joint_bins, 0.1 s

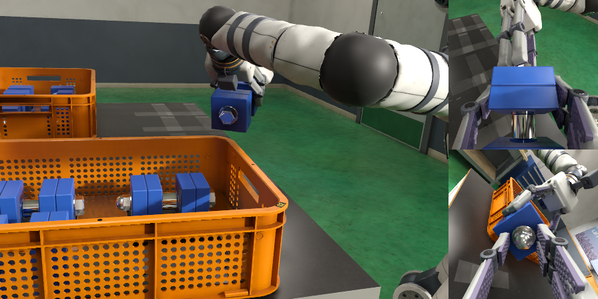R joints 100 5 127 58 124 70 -121, 494 144 192, -25 94 -21, 50 32 80, 38. L joints -39 112 -104 97 142 60 -57, 478 198 190, 21 -78 -59, -97 -26 1, 69. Torso joints 329. Camera 57 1042 363, 45 -84 -30, -87 -49 5

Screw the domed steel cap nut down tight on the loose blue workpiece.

128 128 128 128 127 129 123 39 128 128 128 128 128 128 128 127 128
